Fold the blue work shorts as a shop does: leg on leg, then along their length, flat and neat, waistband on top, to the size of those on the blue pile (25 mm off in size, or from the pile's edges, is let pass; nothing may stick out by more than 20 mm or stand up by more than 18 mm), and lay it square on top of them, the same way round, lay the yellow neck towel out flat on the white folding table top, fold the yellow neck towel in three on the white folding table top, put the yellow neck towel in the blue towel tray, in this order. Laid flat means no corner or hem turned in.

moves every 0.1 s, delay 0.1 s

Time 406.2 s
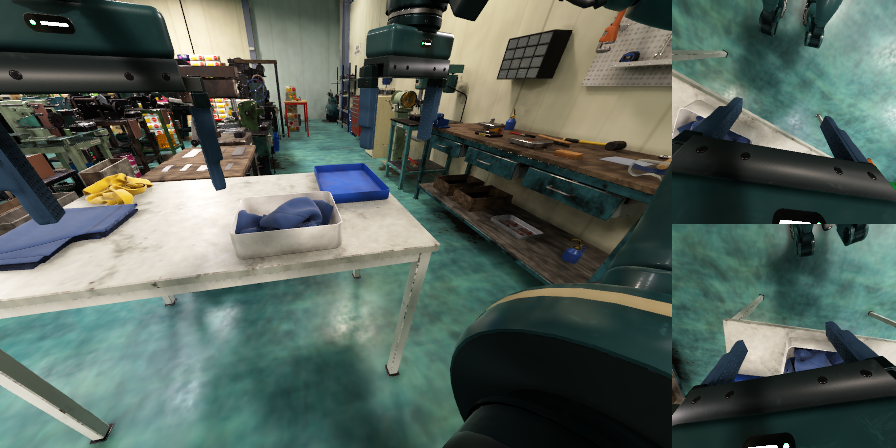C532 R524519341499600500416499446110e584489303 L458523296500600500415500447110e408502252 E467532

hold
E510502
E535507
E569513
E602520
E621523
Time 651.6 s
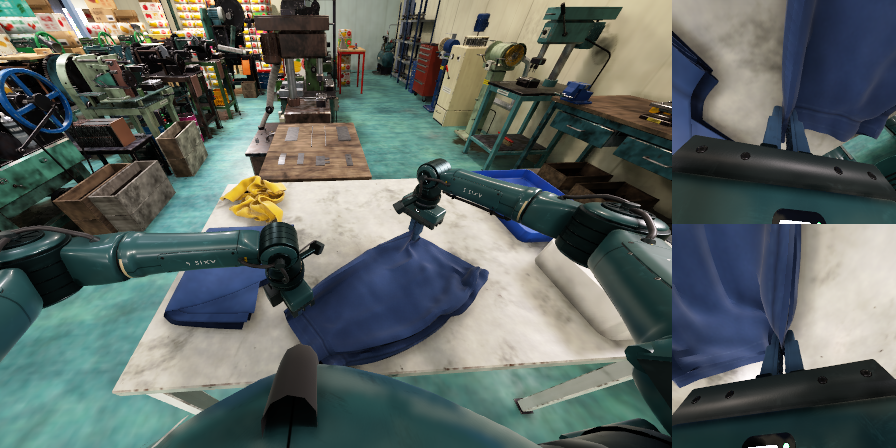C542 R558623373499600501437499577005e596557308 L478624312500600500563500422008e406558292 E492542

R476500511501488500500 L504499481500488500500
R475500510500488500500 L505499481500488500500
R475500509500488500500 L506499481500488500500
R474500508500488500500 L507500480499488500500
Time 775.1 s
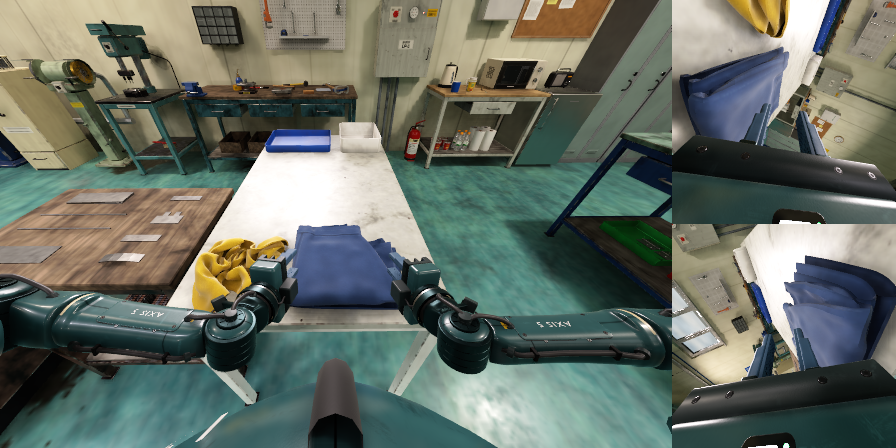C540 R532599336479537590500593462028e618567278 L476597336520537591501407537037e391567285 E500540

R501505517483501499500 L494495508487499501500
R502504515483501499500 L494495506487499501500
R503504514483501499500 L492495505488499501500
R503503514483501499500 L491495505488499501500
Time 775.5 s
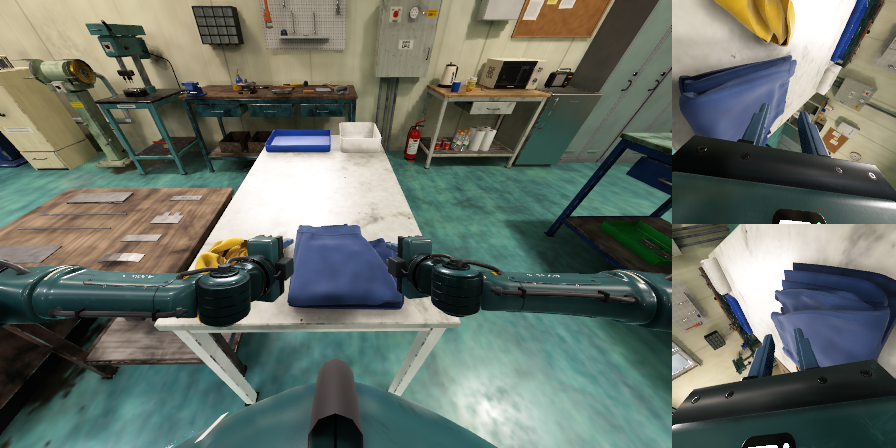C540 R533600343480558579501581441028e616559283 L473594340518553583501416554040e389560287 E500540

R503504512483501499500 L491496504488499501500
R503503512483501499500 L492495504487499501503
R503503511483501499500 L491496503487498501500
R503502510484501499500 L490496502487498501500e497483500
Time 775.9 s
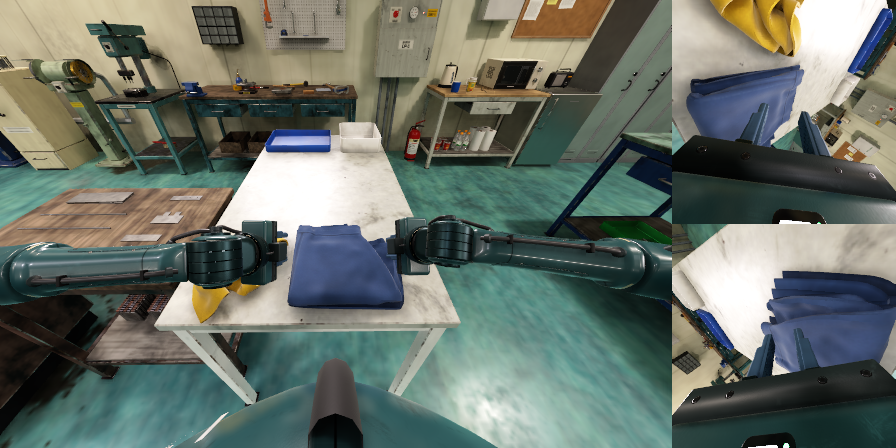C540 R534601348483575563501565424028e614553287 L470592341516567573501426568043e388553287 E500540

R503503509483501499500 L488497501487499501500
R503503508483501499500 L488496500488499501500
R502503508483501499500 L488496499488499501500
R502502508484501499500 L488495498488499501505
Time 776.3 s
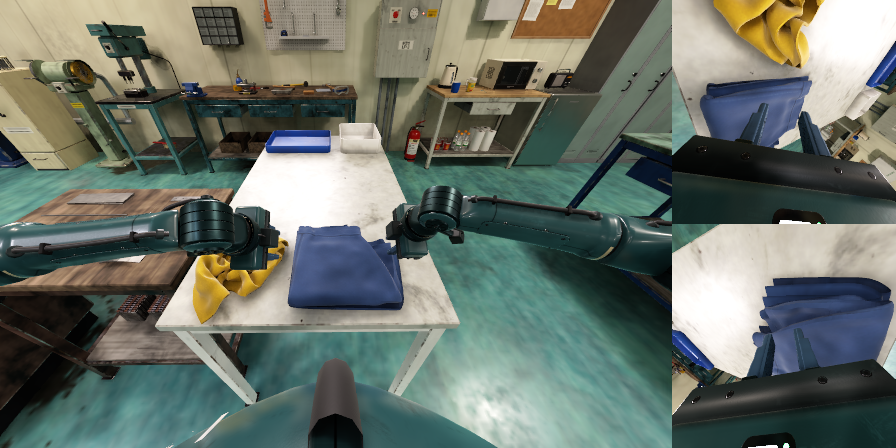C540 R535603352484589544501544410028e610550292 L465592342514579560501440580043e386548286 E500540

R502505508485501499500 L485494497490499501500
R502508508486500499500 L481494497493499501504
R502513509486500500500 L477494497494499502500
R502517509486500500500 L476494497494499502503
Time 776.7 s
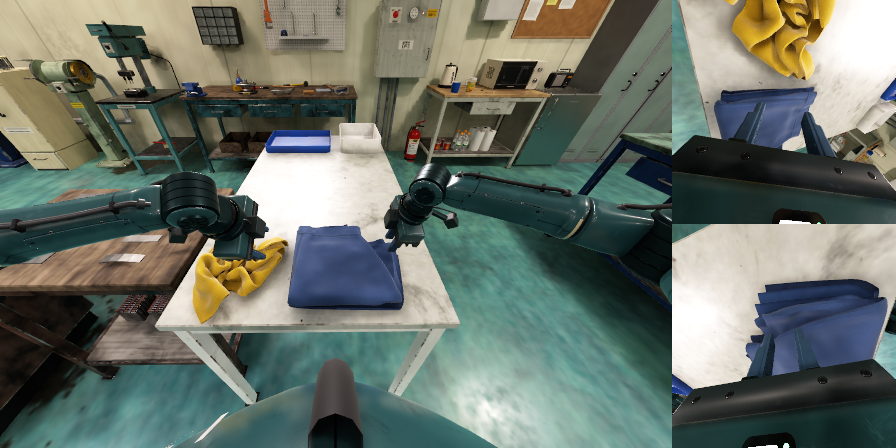C540 R536605356486596524501524403028e604549297 L458589340512586549500451587052e384545283 E500540

R501519506487500500500 L479495497495499502500
R501518503488500500500 L483496496495499502500
R501517502492500500500 L488498497497499502500
R502515502e495503503 L492499498
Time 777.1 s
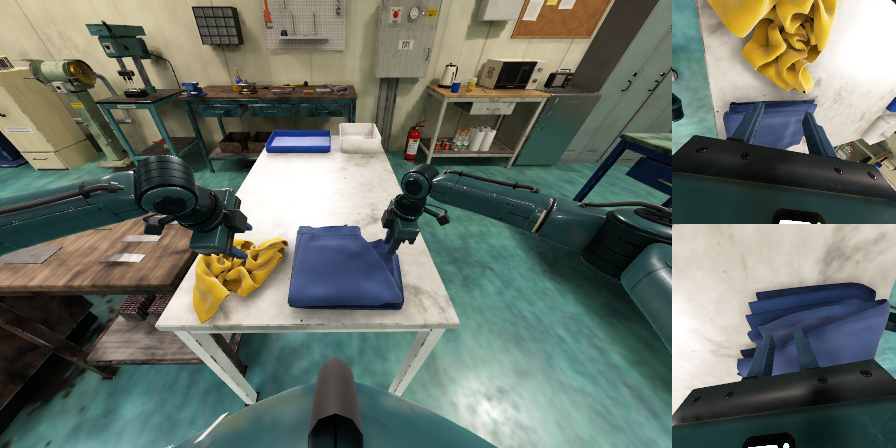C540 R536613358486599505501505400028e597552301 L450587339509590543500457590055e380543279 E500540

R502514502 L494500498
R502512501 L495499498
R501510501 L497499499
R500508501 L499500499
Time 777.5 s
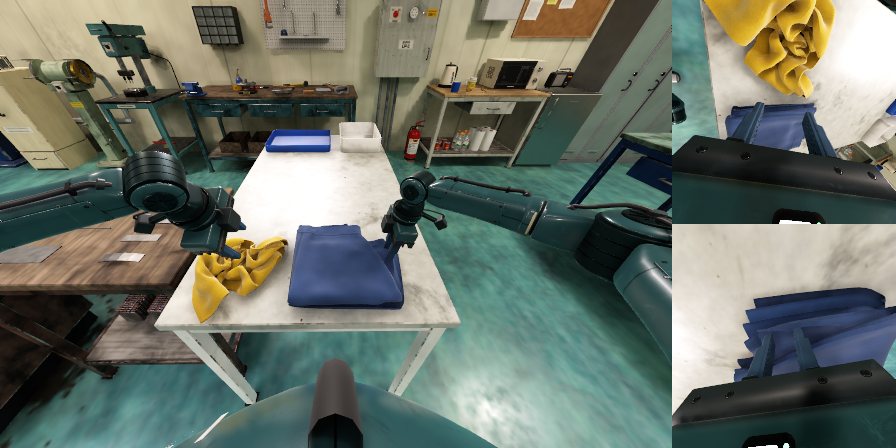C540 R537618359486599504501505400028e596553302 L448586338508590542500457590055e379542277 E500540

R501504500
hold
R502500500
R502500501
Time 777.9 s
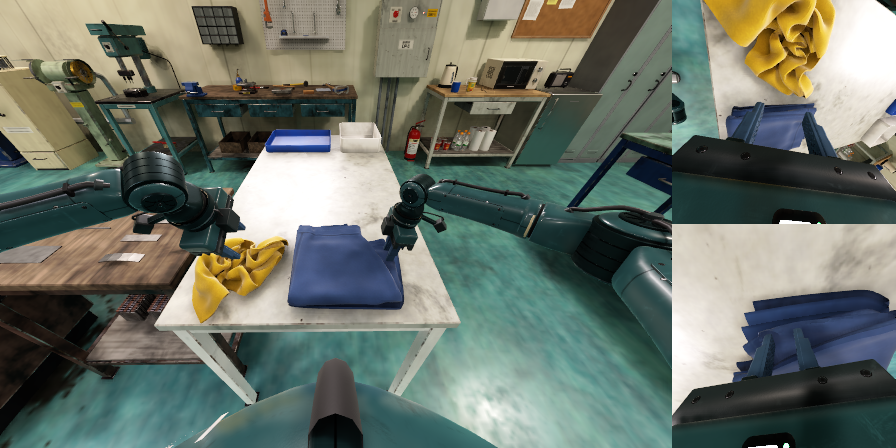C540 R537619359486599504501505400027e596554302 L447586338508590543500457590055e378542276 E500540

hold
hold
hold
R501494499
R501487498
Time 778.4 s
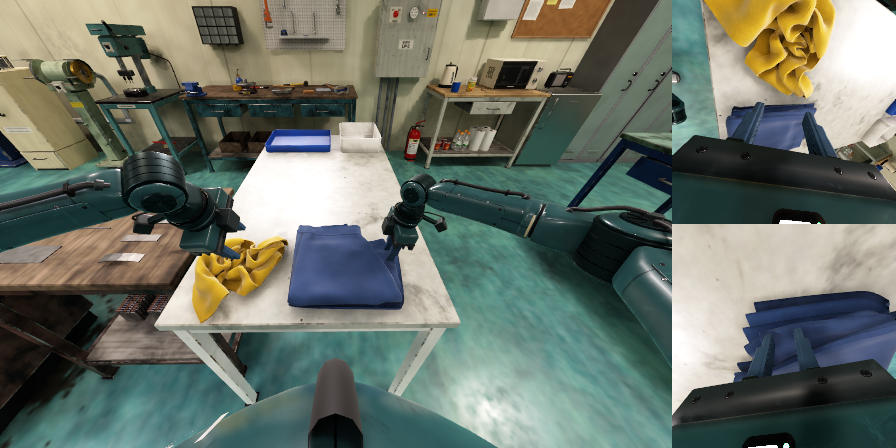C540 R538619359486599504501505400028e596554302 L447586338508590542500457590055e378542276 E500540

R501482497
R500483497501500500500
R501484497506500501500
R503487494512500502500
